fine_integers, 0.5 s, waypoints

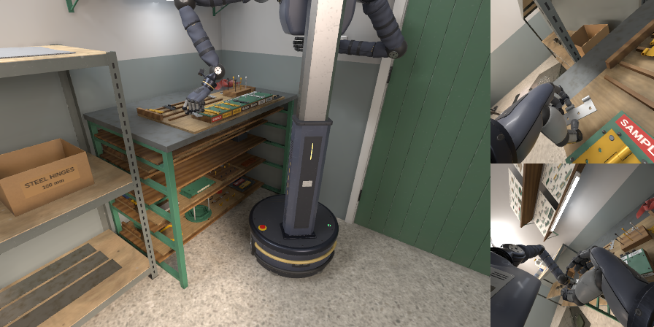R 235 -6 1221, -75 66 9, 66 75 -1, 45, tips 15 17 124, 21 77 125, 4 77 125, -12 78 122, -27 80 109. L -45 537 917, 5 10 -99, 61 -79 -5, 17, tips 17 -24 108, 17 -67 108, 6 -45 63, -10 -42 56, -22 -42 51. Base. Camera -1298 386 1314, 88 -6 -46, -7 -100 1
23462,-630,122102,-5369,-14055,-5711,4519,1507,1661,12430,2100,7687,12549,403,7673,12520,-1243,7758,12175,-2734,7976,10942,-4513,53675,91657,-28985,-9767,-1258,1740,1679,-2350,10761,1721,-6715,10761,634,-4467,6277,-1033,-4220,5604,-2198,-4171,5091,0,0,0

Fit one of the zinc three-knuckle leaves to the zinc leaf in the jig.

23485,-691,122044,-5392,-14050,-5740,4527,1511,1575,12439,2097,7770,12555,402,7641,12489,-1245,7743,12172,-2728,7963,10943,1756,42243,96657,-23865,-16037,-2347,249,1710,-3004,10468,1809,-5988,10486,633,-4485,6333,-1062,-4245,5583,-2116,-4045,5215,3,3,3
